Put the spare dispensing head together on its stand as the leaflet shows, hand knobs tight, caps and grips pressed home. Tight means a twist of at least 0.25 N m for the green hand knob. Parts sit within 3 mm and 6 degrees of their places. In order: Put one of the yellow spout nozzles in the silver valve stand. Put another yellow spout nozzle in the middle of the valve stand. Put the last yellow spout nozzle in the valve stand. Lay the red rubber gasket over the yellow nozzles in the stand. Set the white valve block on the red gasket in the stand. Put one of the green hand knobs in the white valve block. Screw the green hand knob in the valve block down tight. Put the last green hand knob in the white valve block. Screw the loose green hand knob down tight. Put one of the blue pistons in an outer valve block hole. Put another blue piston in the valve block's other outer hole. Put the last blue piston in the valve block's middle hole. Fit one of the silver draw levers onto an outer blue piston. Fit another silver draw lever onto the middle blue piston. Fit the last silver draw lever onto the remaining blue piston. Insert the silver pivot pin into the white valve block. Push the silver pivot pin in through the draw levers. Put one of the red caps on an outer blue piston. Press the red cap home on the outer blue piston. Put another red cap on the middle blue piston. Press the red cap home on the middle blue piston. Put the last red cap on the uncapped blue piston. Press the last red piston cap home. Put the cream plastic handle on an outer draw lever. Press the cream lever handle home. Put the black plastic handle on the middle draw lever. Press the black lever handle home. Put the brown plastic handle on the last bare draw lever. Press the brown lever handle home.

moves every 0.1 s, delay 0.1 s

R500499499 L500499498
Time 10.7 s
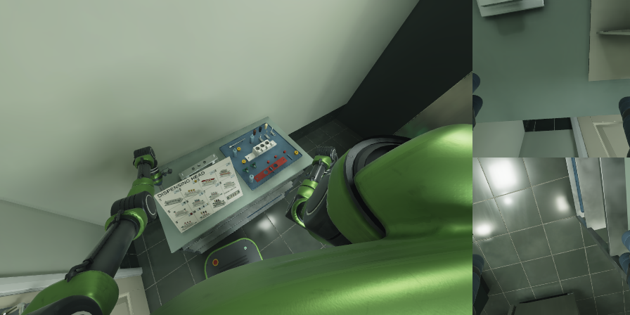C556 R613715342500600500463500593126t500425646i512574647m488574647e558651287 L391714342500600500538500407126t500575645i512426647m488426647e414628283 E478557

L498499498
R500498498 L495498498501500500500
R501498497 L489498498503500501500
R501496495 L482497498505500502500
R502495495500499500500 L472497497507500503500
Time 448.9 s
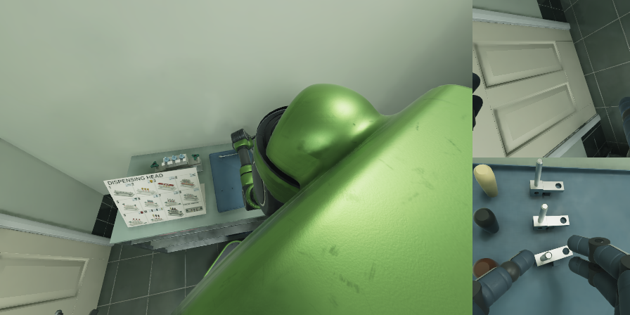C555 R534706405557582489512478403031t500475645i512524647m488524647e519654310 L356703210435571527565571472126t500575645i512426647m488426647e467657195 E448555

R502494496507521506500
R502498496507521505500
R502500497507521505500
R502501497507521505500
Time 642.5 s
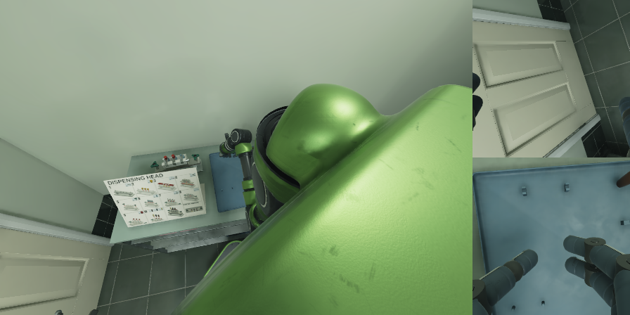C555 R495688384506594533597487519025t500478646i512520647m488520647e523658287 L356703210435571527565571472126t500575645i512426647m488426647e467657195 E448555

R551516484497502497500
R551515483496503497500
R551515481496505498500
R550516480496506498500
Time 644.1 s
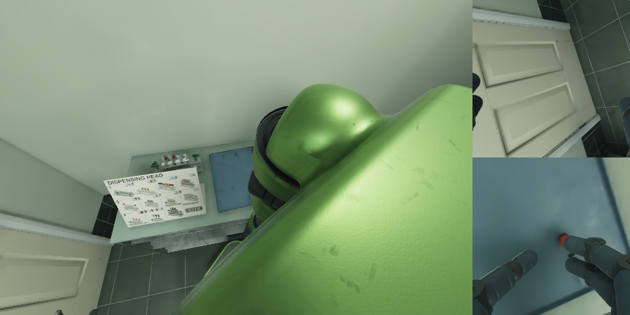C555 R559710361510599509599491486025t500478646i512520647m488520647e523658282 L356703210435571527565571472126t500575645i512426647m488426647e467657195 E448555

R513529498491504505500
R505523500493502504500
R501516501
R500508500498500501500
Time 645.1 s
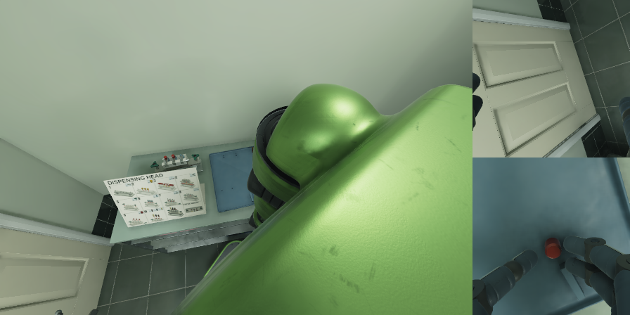C555 R562720361505600499598495483025t500478646i512520647m488520647e527658288 L356703210435571527565571472126t500575645i512426647m488426647e467657195 E448555

hold
R500500500
hold
hold
R500500499
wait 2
R500503498
R500507498
R500511498
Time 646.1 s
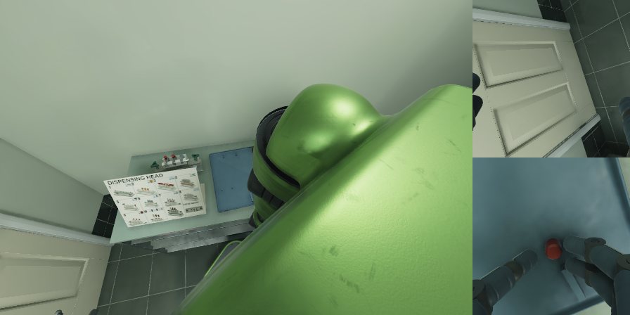C555 R562721360505600499598495483025t500478646i512520647m488520647e527658288 L356703210435571527565571472126t500575645i512426647m488426647e467657195 E448555

R501511499
R501508500
R501505499
hold
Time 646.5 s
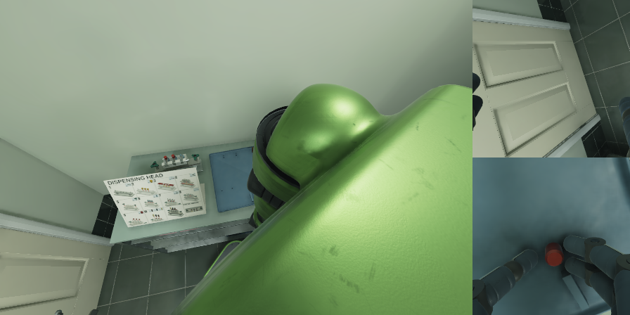C555 R562724360505600499598495483025t500478646i512520647m488520647e527658288 L356703210435571527565571472126t500575645i512426647m488426647e467657195 E448555

R500501499
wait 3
R501499500t500502500i500499500m500499500
Rt500505498i500496499m500496499
R501498500t500505500i500495500m500495500
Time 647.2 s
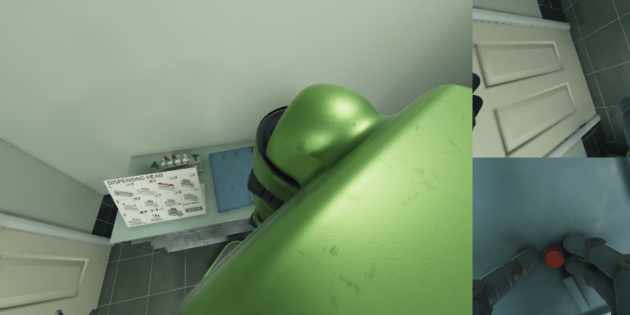C555 R562724360505600499598495483024t500479646i512520647m488520647e527658288 L356703210435571527565571472126t500575645i512426647m488426647e467657195 E448555

Rt500505500
Ri500496501m500496501
Rt500504500i500495500m500495500
Rt500504500i500495500m500495500
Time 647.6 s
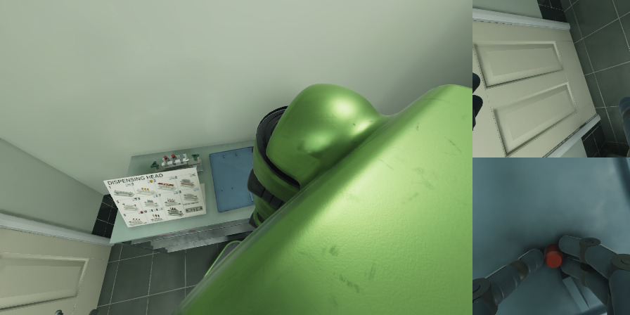C555 R562724360505600499598495483013t500485645i512515647m488515647e527658288 L356703210435571527565571472126t500575645i512426647m488426647e467657195 E448555

Rt500503499i500498499m500497499
Rt500505498i500498498m500496498
hold
Rt500506498i500496499m500494498
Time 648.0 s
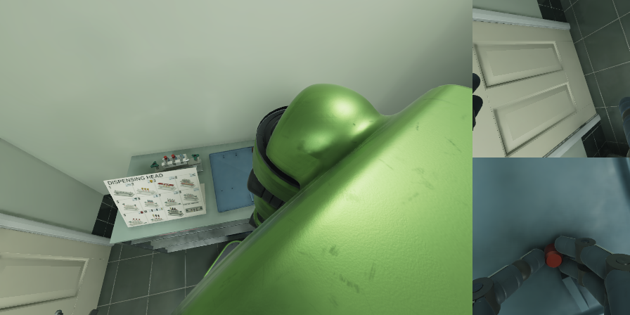C555 R562724360505600499598495483009t500486645i512512646m488514647e527658288 L356703210435571527565571472126t500575645i512426647m488426647e467657195 E448555

Ri500497500
hold
Rm500493498
hold
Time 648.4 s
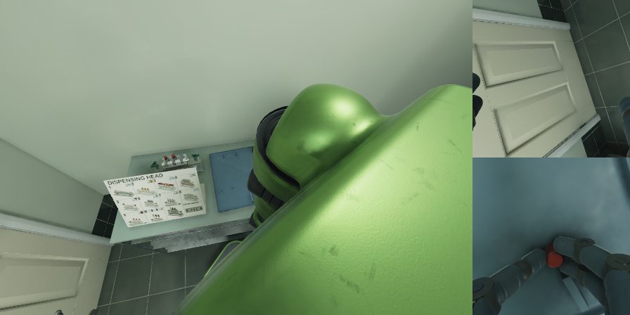C555 R562724360505600499598495483008t500488645i512510646m488514647e527658288 L356703210435571527565571472126t500575645i512426647m488426647e467657195 E448555

hold
R500497499
R499493498502500499500
R499486498504500497500m500492497
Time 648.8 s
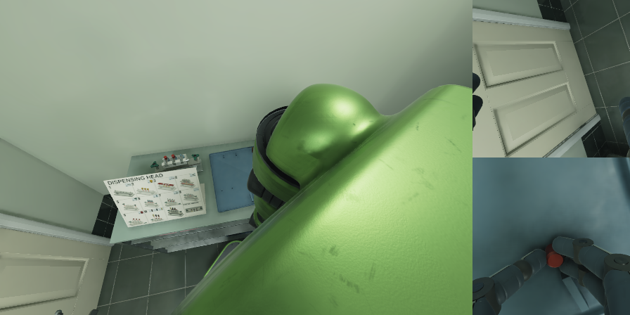C555 R562724360505600499598495483007t500488645i512510646m488514647e527658288 L356703210435571527565571472126t500575645i512426647m488426647e467657195 E448555

R498479497506500496500t500505498
R497470499508500494500
R493463501509499493500
R482463506509497493500
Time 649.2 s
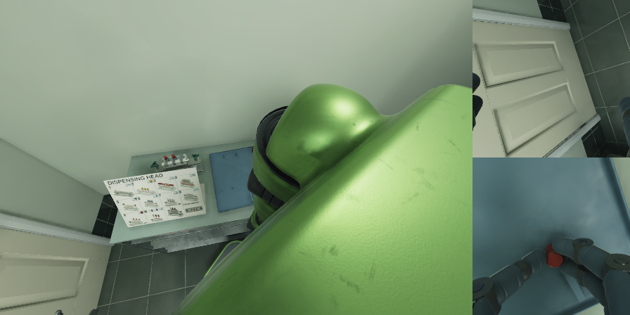C555 R561717360510599506598491483007t500488645i512510646m488514647e523658282 L356703210435571527565571472126t500575645i512426647m488426647e467657195 E448555

R471467510508495494500
R461475514506493496500
R456481516504491498500
R453484516503490499500
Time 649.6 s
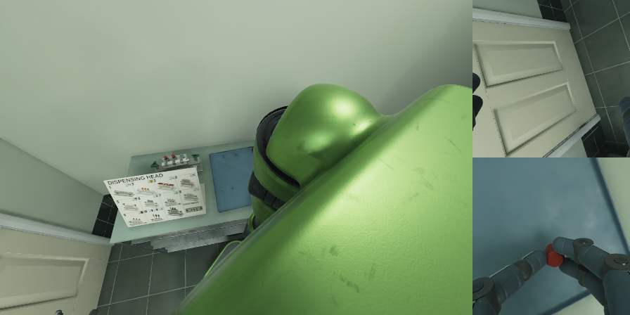C555 R552706364516597515598486487007t500488645i512510646m488514647e520658277 L356703210435571527565571472126t500575645i512426647m488426647e467657195 E448555

R452485517503490499500
R454485516503491500500
R455485516503492500500
R455485515503492501500
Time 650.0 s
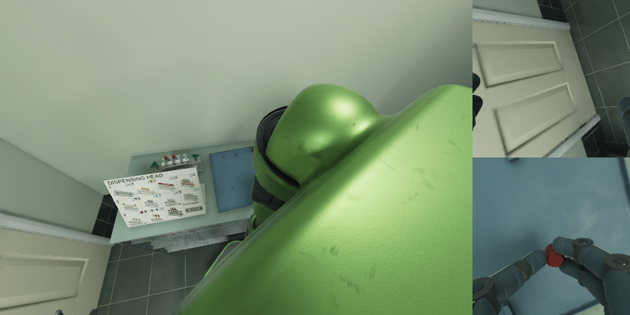C555 R537702370516597520599484497007t500488645i512510646m488514647e522658277 L356703210435571527565571472126t500575645i512426647m488426647e467657195 E448555

R453484515503492501500
R453484516503493501500
R453485517503494501500
R453485517503494502500
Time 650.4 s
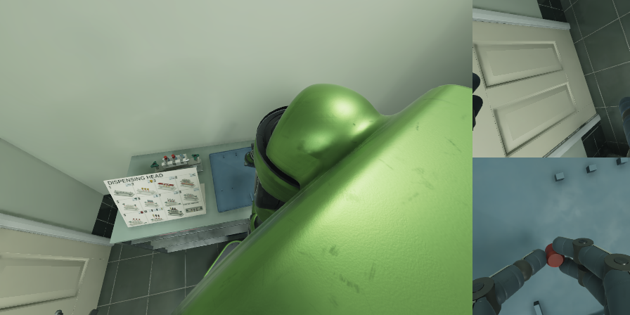C555 R522697375514596524599484505007t500488645i512510646m488514647e523658279 L356703210435571527565571472126t500575645i512426647m488426647e467657195 E448555

R453485517503495503500
R453484516503495503500
R453483516502496503500
R453483515502497503500
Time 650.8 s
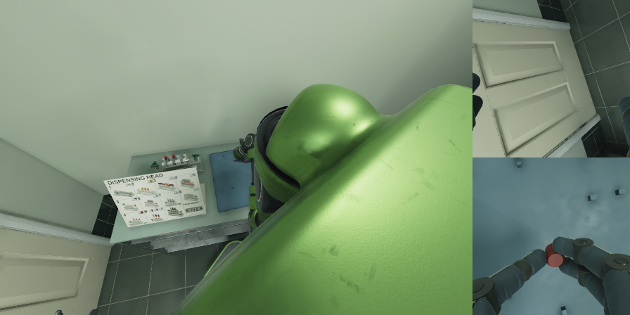C555 R506692381511595528598486510007t500488645i512510646m488514647e523658285 L356703210435571527565571472126t500575645i512426647m488426647e467657195 E448555

R454482515502498504500
R454483513501498504500
R454483513501498504500
R453483512501498504500
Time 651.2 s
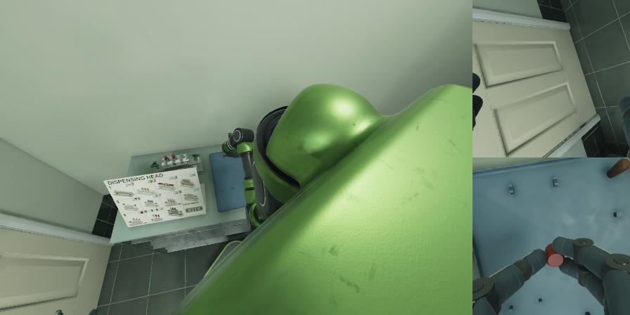C555 R491686386507595529599489512007t500488645i512510646m488514647e521657293 L356703210435571527565571472126t500575645i512426647m488426647e467657195 E448555

R452483510501499504500
R451483509501499505500
R450483508500499505500
R451483507499499505500
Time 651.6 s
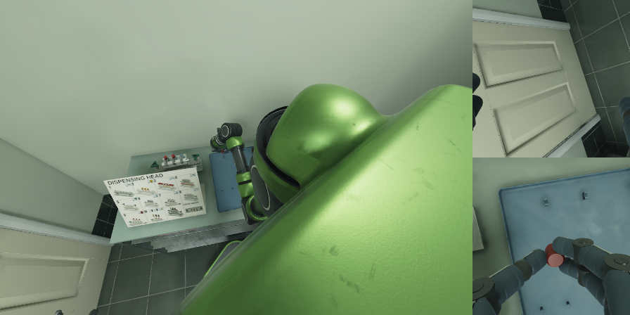C555 R475681390503595530599493514007t500488645i512510646m488514647e517656300 L356703210435571527565571472126t500575645i512426647m488426647e467657195 E448555

R451482507499499505500
R450481507499499504500m500491496
R449481506499499504500
R449484503498499504500
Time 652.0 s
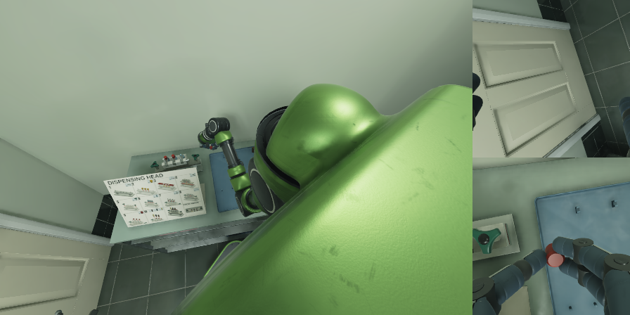C555 R458676393498596529599498515007t500488645i512510646m488514647e511654308 L356703210435571527565571472126t500575645i512426647m488426647e467657195 E448555

R449488500497499503500
R449491497496498502500
R448493495495498502500
R448495492494497501500
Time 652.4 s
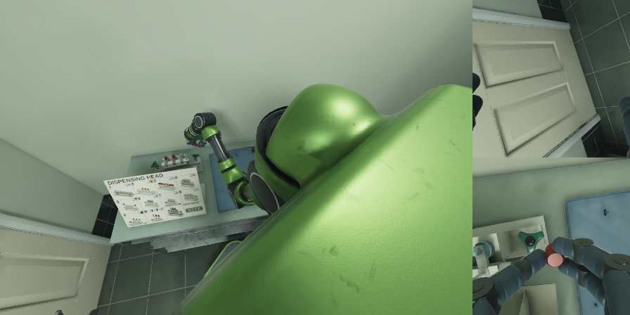C555 R441673391495597525599501517007t500488645i512510646m488513646e503651313 L357704207435571527565571473126t500575645i512426647m488426647e468659193 E448555

R448497490494496500500
R449499488494495499500
R451503488493495497500
R462514490491496495500
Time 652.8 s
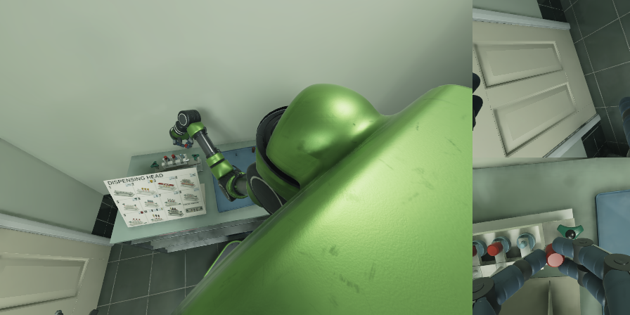C555 R423673388495598518598501521007t500488645i512510646m488513646e494646318 L357704207435571527565571473126t500575645i512426647m488426647e468659193 E448555

R474524493489497492500
R487529496489498491500
R495527499490499492500
R499520500492499494500
